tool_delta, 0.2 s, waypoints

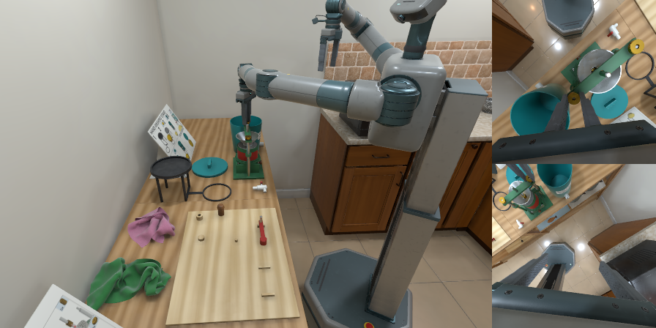R 393 257 1366, 0 100 0, 63 0 78, 128. L -3 530 1344, 0 100 0, -50 0 -87, 28. Base. Camera 771, -1 51 86, 100 1 0

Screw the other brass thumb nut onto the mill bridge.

R500500500500500500500 L500500500500500568472 B500500500
